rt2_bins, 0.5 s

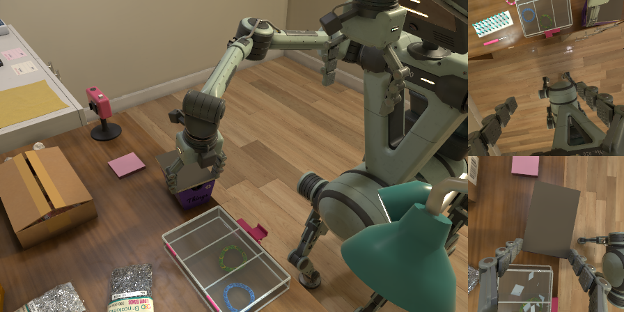R 680 -137 88, -4 -31 -95, -99 14 0, 93. L 472 91 332, 0 0 -100, 0 -100 0, 116. Camera 1009 450 680, -47 -63 -62, -80 60 0

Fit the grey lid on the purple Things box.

0 126 130 129 128 128 128 66 128 128 128 128 128 128 0
